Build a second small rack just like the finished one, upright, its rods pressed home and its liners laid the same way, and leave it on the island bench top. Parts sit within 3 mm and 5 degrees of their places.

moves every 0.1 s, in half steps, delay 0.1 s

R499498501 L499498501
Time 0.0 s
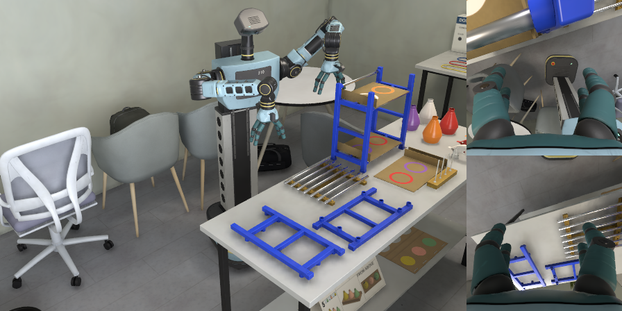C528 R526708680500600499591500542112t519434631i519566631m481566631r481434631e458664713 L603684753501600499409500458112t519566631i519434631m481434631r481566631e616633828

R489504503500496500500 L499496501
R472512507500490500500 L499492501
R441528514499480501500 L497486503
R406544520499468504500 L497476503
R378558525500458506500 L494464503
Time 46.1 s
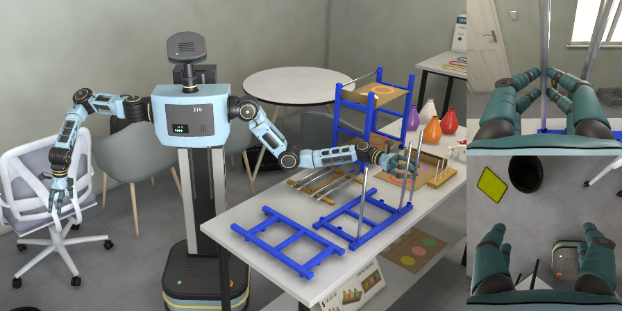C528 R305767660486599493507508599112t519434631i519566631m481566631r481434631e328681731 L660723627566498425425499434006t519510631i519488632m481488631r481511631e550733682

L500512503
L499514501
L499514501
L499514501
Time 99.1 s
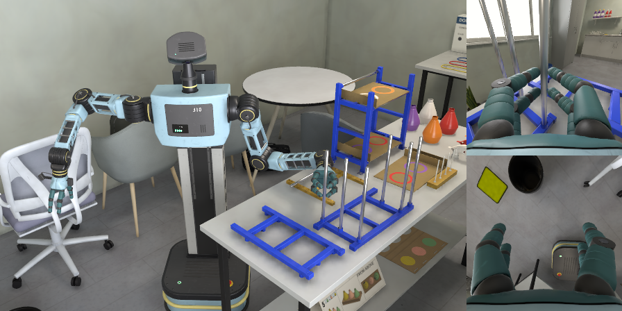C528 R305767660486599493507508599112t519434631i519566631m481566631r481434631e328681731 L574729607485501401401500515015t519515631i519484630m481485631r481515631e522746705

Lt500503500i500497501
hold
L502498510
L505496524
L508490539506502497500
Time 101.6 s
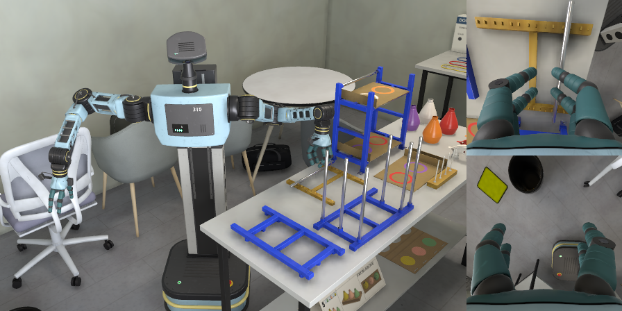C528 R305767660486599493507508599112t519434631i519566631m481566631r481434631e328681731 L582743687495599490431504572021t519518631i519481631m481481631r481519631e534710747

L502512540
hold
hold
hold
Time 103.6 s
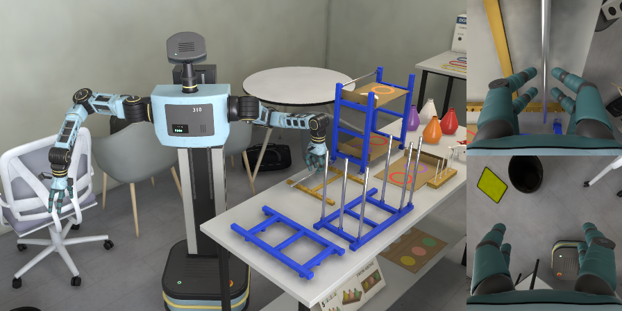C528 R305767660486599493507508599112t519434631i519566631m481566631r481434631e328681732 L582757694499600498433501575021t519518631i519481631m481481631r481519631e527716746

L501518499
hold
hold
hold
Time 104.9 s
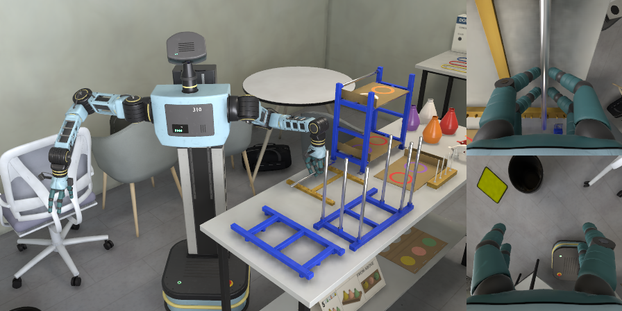C528 R305767660486599493507508599112t519434631i519566631m481566631r481434631e328681732 L582759694499600498433501575008t519512632i519488632m481488632r481513632e527717746

hold
Li500515493r500486494
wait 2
L501486499
L501468499
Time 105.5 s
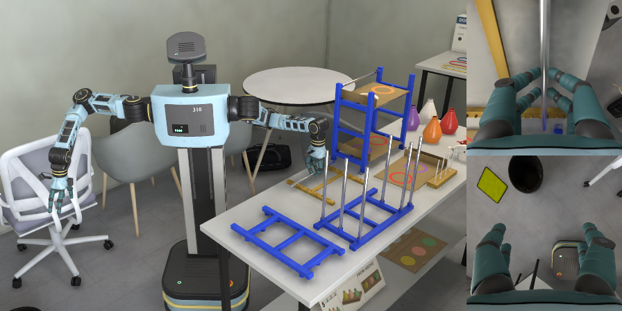C528 R305767660486599493507508599112t519434631i519566631m481566631r481434631e328681732 L582759694499600498433501575007t519511631i519489631m481489631r481512631e527717746

L504444496494498500500
L509426490485492502500
L517422478469482504500
L524428468456474506500
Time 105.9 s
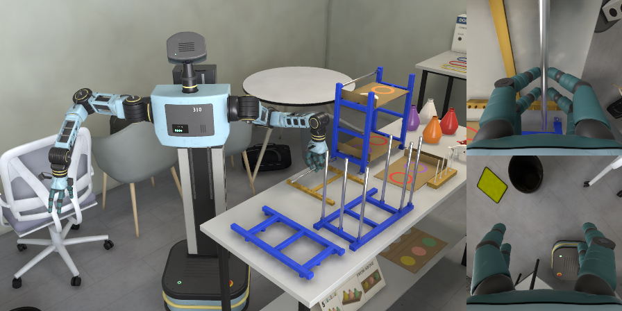C528 R305767660486599493507508599112t519434631i519566631m481566631r481434631e328681732 L583750693499600493432504573007t519511631i519488631m481489631r481512631e529716746

L531436460445468507500
L533440457439464507500
L535442456437462507500
L533442454437462507500
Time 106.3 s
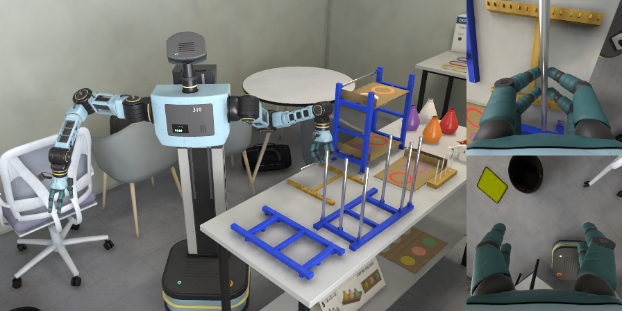C528 R305767660486599493507508599112t519434631i519566631m481566631r481434631e328681732 L587741688498595469422518559007t519511631i519488631m481489631r481512631e529720743

L533444454437462507500
L533444454435462506500
L533444454435462506500
L536446451435460506500
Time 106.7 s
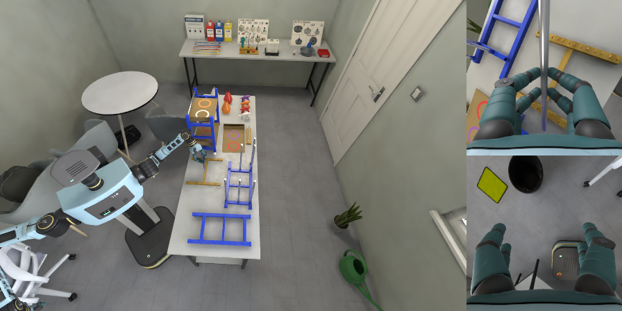C552 R268819238496599485433508574112t519434631i519566631m481566631r481434631e233734305 L453783458547579461414531459007t519511631i519488631m481489631r481512631e368779452

L566452496449460460500
L574460499449460462500
L584472503447462464500
L592482507447462464500
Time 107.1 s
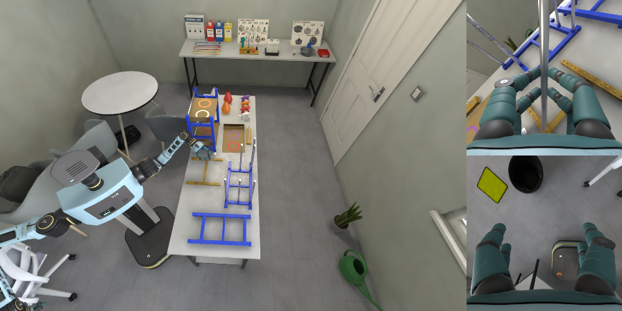C552 R268819238496599485433508574112t519434631i519566631m481566631r481434631e233734305 L464775457572553455433533433007t519511631i519488631m481489631r481512631e373787445

L598488509445460464500
L600490509447460466500
L598494505449462468500
L592500503453464470500
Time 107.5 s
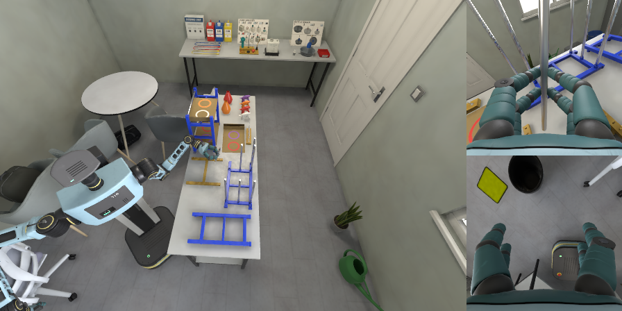C552 R268819238496599485433508574112t519434631i519566631m481566631r481434631e233734305 L479771459588525460455520413007t519511631i519488631m481489631r481512631e382794435

L582514499461470475500
L570526494469476481500
L552530492480484487500
L536526493488488492500
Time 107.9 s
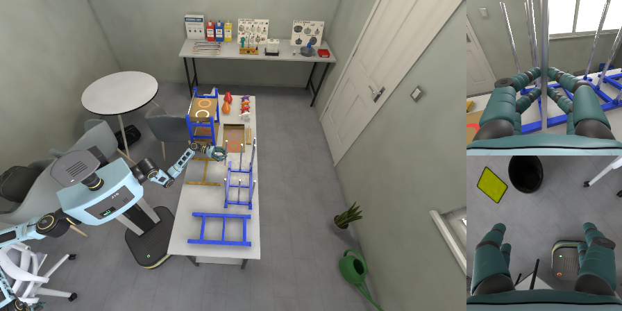C552 R268819238496599485433508574112t519434631i519566631m481566631r481434631e233734305 L493772459596503472472503404007t519511631i519488631m481489631r481512631e390798425

L520518495
L510510498498496498500
hold
hold
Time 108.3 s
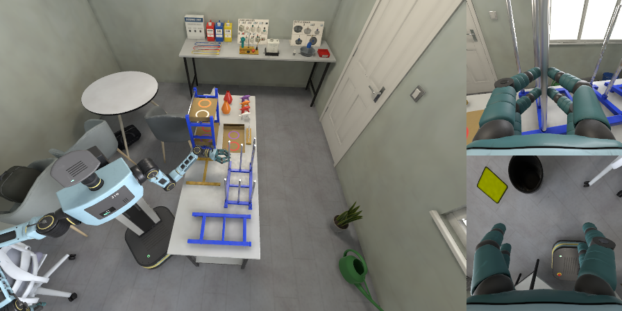C552 R268819238496599485433508574112t519434631i519566631m481566631r481434631e233734305 L497775458597499477477499403007t519511631i519488631m481489631r481512631e392799420

L500500500
hold
L500502502
L502506502t500490496
L502510502
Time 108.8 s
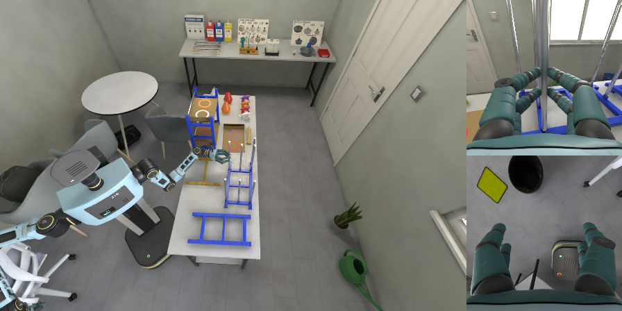C552 R268819238496599485433508574112t519434631i519566631m481566631r481434631e233734305 L498776458597498477477499403007t519511631i519488631m481489631r481512631e392799420

L502512502502500498500
L500514502
L500514502
L498514500
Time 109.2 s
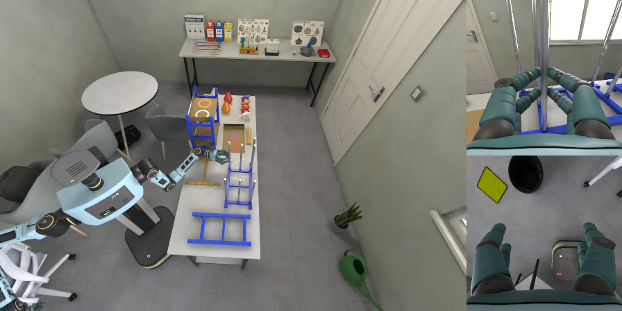C552 R268819238496599485433508574112t519434631i519566631m481566631r481434631e233734305 L498777458597498477477500403007t519511631i519488631m481489631r481512631e392799419

L500516500
L500516500
L500514502
L500510502
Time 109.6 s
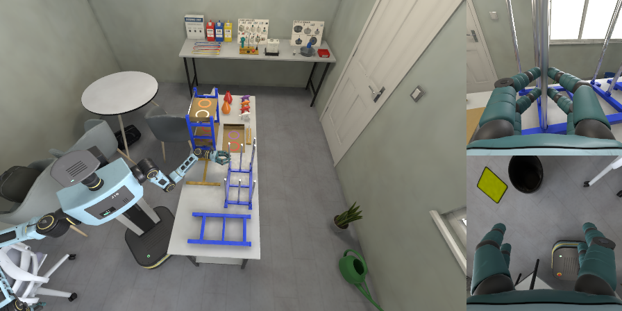C552 R268819238496599485433508574112t519434631i519566631m481566631r481434631e233734305 L498780458597498477477500403007t519511631i519488631m481489631r481512631e392800418

L500510502
L500510500
L500510500
L500500502
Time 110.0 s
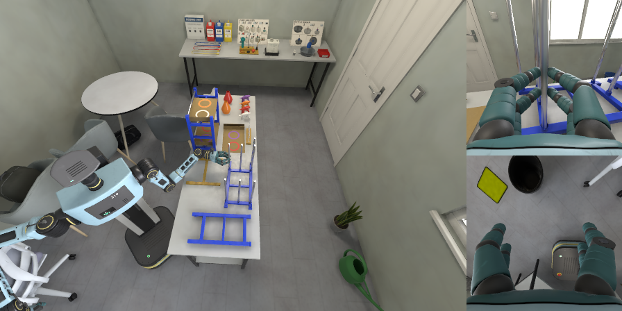C552 R268819238496599485433508574112t519434631i519566631m481566631r481434631e233734305 L498781458597497477477501403007t519511631i519488631m481489631r481512631e392800418

hold
hold
L500500502
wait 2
L500500500t500491497i500514494m500512495r500488495
Lt500496499i500506498m500506498r500494498
Lt500501500i500499500m500499500r500501500
Lt500503500i500497500m500497500r500503500
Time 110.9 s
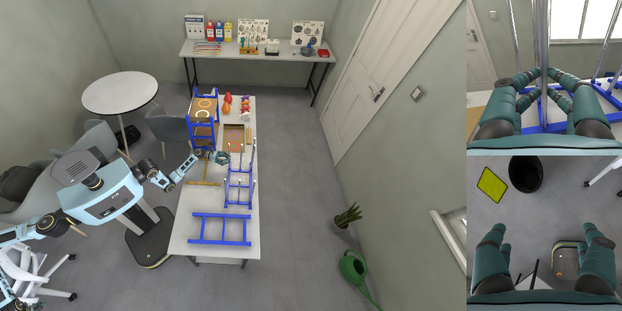C552 R268819238496599485433508574112t519434631i519566631m481566631r481434631e233734305 L498781458597498477477500403008t519512632i519488631m481488631r481512631e392800418

Lt500504500i500496500m500496500r500504500
Lt500507500i500494500m500494500r500506500
Lt500505500r500504500
Li500497500m500497500
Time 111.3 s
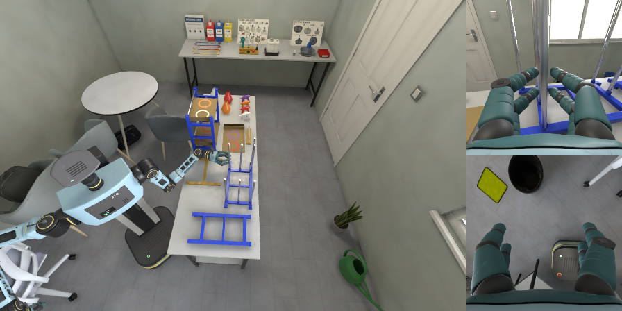C552 R268819238496599485433508574112t519434631i519566631m481566631r481434631e233734305 L498781458597498477477500403018t519517632i519483632m481483631r481517631e392800418

hold
L490500504
L476500507
L454490512
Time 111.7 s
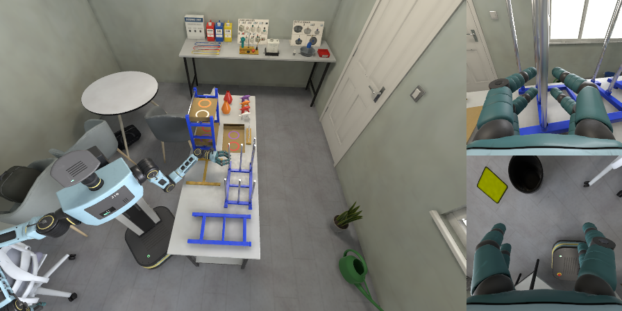C552 R268819238496599485433508574112t519434631i519566631m481566631r481434631e233734305 L496781459597498477477500403022t519519632i519481632m481482631r481518631e391800418

L433474516500498502500t500501500i500499500m500498500r500502500
L429440516500496502500t500506500i500494500m500493500r500507500
L436400512500494502500m500494500
L450366508502492502500
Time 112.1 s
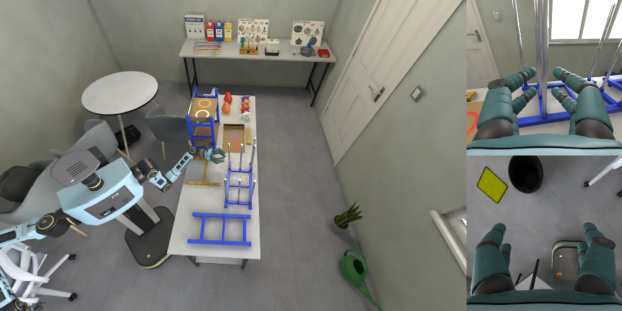C552 R268819238496599485433508574112t519434631i519566631m481566631r481434631e233734305 L486773461598499479479500402030t519523632i519477632m481477631r481523631e384800419

L464344505502490502500
L476336503502492500500
L486332500502494498500
L500332500e557456596
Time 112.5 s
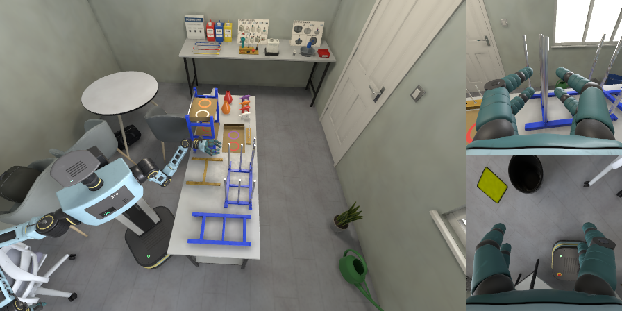C552 R268819238496599485433508574112t519434631i519566631m481566631r481434631e233734305 L481751462599501483483501401034t519525632i519475632m481475631r481525631e384798427

L510332500500502496500e572440604
L522332499498506496500
L532336497498510496500
L532358495496510496500
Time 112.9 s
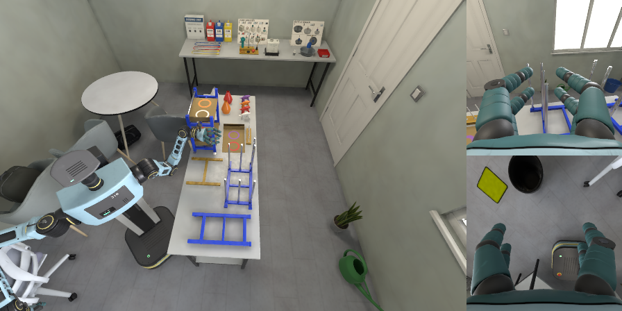C552 R268819238496599485433508574112t519434631i519566631m481566631r481434631e233734305 L483721462598499481481501402034t519525632i519475632m481475631r481525631e398785448

L528390495498510498500
L518430495498506498500
hold
L504486500
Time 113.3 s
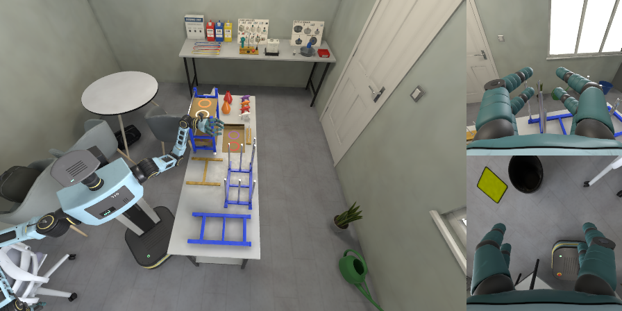C552 R268819238496599485433508574112t519434631i519566631m481566631r481434631e233734305 L487706461597499477477500403034t519525632i519475632m481475631r481525631e406775455

hold
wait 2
L500500500
R500494500 L500494500
R500486500e500486500 L500486500e498486502
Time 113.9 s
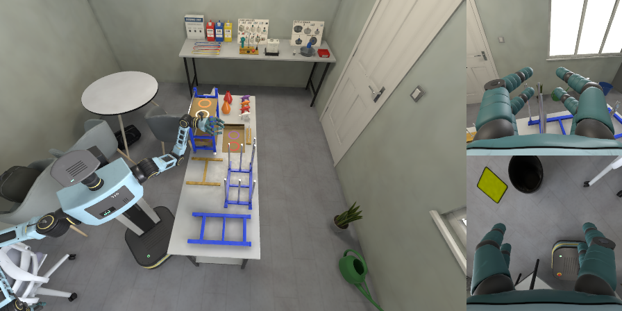C552 R268819238496599485433508574112t519434631i519566631m481566631r481434631e233734305 L487706461597498477477500403034t519525632i519475632m481475631r481525631e407775455

R500474500e500474500 L500474500e498474500
R500464500e500460498 L500464500e496462500
R500454500e500452500 L500454500e498454500
R500444500e500448502 L500444500e502446502
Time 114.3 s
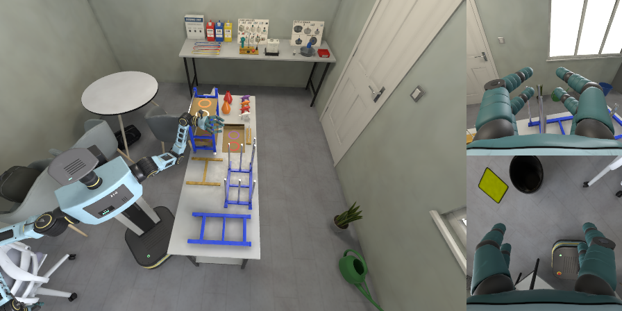C552 R268815238496599485433508574112t519434631i519566631m481566631r481434631e233730305 L487701461597498477477500403034t519525632i519475632m481475631r481525631e407771456

R500436500e498446504 L500436500e506440504
R500436500e498446504 L500436500e506440504
R500442500e500446502 L500444500e502444502
R500446500e500448500 L500446500e500446500
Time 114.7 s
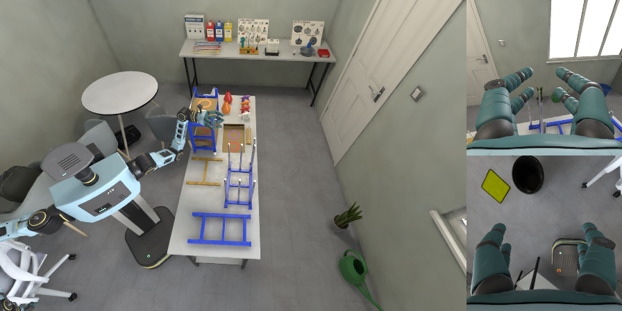C552 R268804238496599485433508574112t519434631i519566631m481566631r481434631e233720305 L487690461597498477477500403034t519525632i519475632m481475631r481525631e407760456

R500448500e500446500 L500448500e498446500
R500446500e500446500 L500444500e500444500
R500444500e500444500 L500442500e500444500
R500444500e500444500 L500444500e500444500
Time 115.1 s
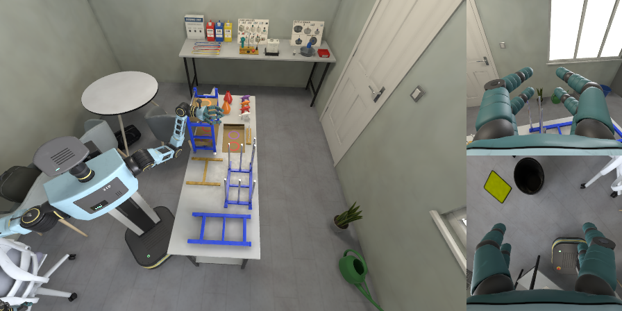C552 R268796238496599485433508574112t519434631i519566631m481566631r481434631e233713305 L487683461597498477477500403034t519525632i519475632m481475631r481525631e407753456

R500446500e500444500 L500446500e500446498
R500444500e500444500 L500446500e500446500
R500446500e500444500 L500446500e500446500
R500446500e500446500 L500446500e500446500
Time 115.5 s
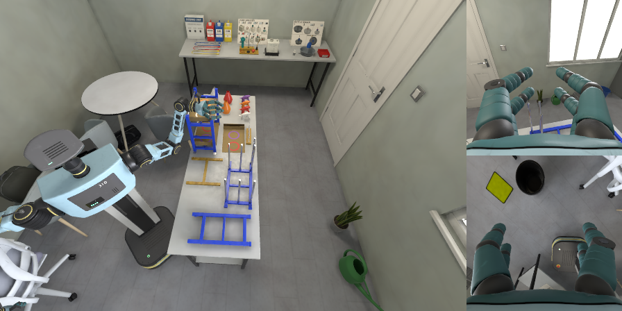C552 R268787238496599485433508574112t519434631i519566631m481566631r481434631e233704305 L487674461597498477477500403034t519525632i519475632m481475631r481525631e407744456

R500444500e500446500 L500444500e500444500
R500444500e500444500 L500446500e500444500
R500446500e500444500 L500446500e500446500
R500446500e500446500 L500446500e500446500
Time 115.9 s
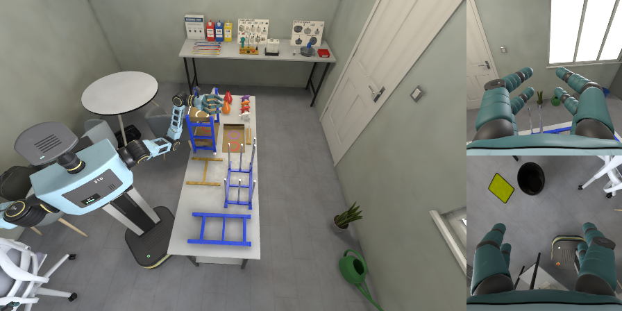C552 R268777238496599485433508574112t519434631i519566631m481566631r481434631e233693305 L487664461597498477477500403034t519525632i519475632m481475631r481525631e407733456

R500448500e500446500 L500446500e500446500
R500446500e500446500 L500446500e500446500
R500446500e500446500 L500446500e500446500
R500446500e500446500 L500446498e500446500
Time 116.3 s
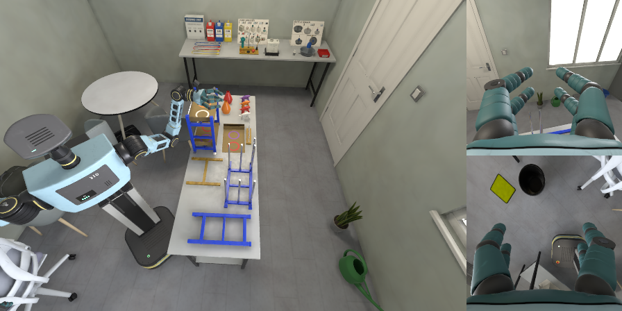C552 R268769238496599485433508574112t519434631i519566631m481566631r481434631e233684305 L487655461597498477477500403034t519525632i519475632m481475631r481525631e407725456

R500448500e500446500 L500448498e500446500
R500448500e500448500 L502448500e500448500
R500448500e500448500 L502448500e500448500
R500448500e500448500 L500448500e500446500
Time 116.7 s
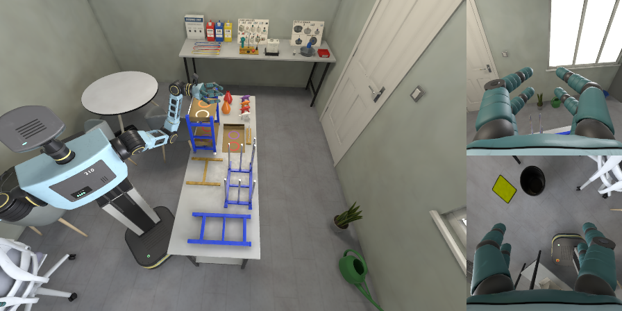C552 R268761238496599485433508574112t519434631i519566631m481566631r481434631e233678305 L487648461597498477477500403034t519525632i519475632m481475631r481525631e407718456

R500448500e500446500 L500448500e500448500
R500450500e500448498 L500450500e500448498
R500454500e502448496 L500454500e496452496
R500462500e502452494 L500462500e494458494
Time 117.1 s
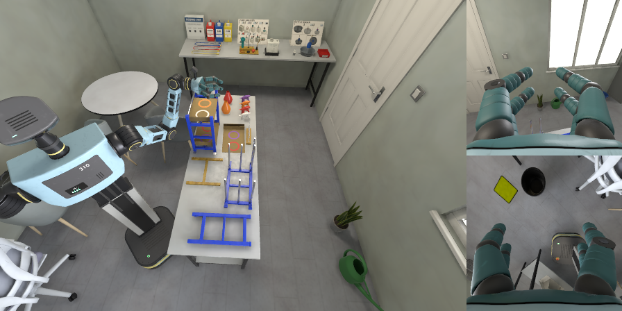C552 R268753238496599485433508574112t519434631i519566631m481566631r481434631e233670305 L487639461597498477477500403034t519525632i519475632m481475631r481525631e407710456

R500474500e502466496 L500474500e494470496
hold
hold
hold
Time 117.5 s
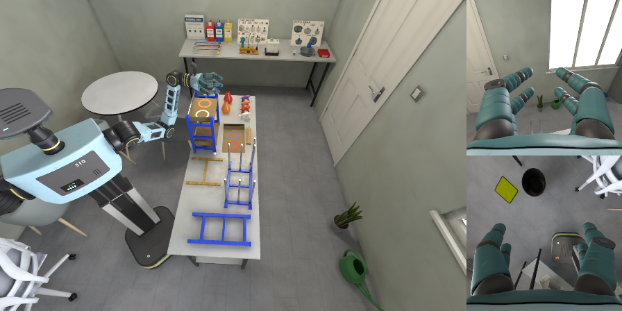C552 R268749238496599485433508574112t519434631i519566631m481566631r481434631e233663305 L487636461597498477477500403034t519525632i519475632m481475631r481525631e406705455

hold
B502498500
B507493499
L500498496 B514485497
B522477496
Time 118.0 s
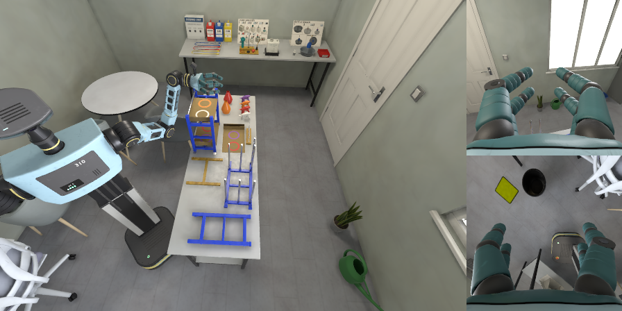C552 R268748237495599484434509574112t519434631i519566631m481566631r481434631e232663301 L487636460597498477477500403034t519525632i519475632m481475631r481525631e406704451

R500506486 B529470495
B535464493
B540458492
R500500498 B543454492
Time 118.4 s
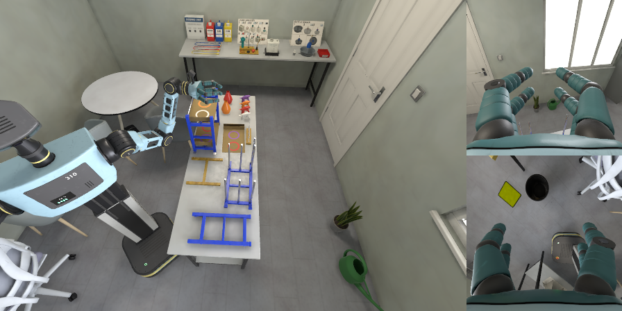C552 R264749218495599485435508575112t519434631i519566631m481566631r481434631e229663282 L487635437597498475475500403034t519525632i519475632m481475631r481525631e406704429

B546452492
B547451491
B547451491
B545453491
